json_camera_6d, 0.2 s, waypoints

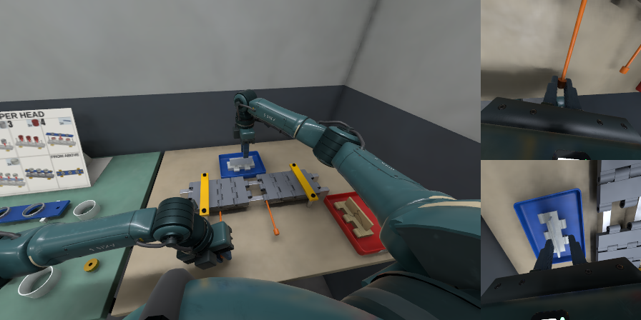R 18 -32 653, 1 77 64, 20 62 -76, 30. L -43 246 411, 34 69 64, 93 -36 -10, 14. Base. Camera 493, 0 -77 -64
{"right": {"position": [0.018, -0.032, 0.653], "rotation": [0.980, -0.131, 0.150, 0.199, 0.624, -0.756], "gripper": 0.030}, "left": {"position": [-0.043, 0.246, 0.411], "rotation": [-0.161, -0.631, 0.759, 0.928, -0.359, -0.102], "gripper": 0.014}, "base": [0.000, 0.000, 0.000]}

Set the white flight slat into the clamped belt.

{"right": {"position": [0.007, -0.029, 0.669], "rotation": [0.984, -0.117, 0.132, 0.177, 0.632, -0.754], "gripper": 0.030}, "left": {"position": [-0.043, 0.246, 0.411], "rotation": [-0.164, -0.630, 0.759, 0.930, -0.356, -0.095], "gripper": 0.000}, "base": [0.000, 0.000, 0.000]}
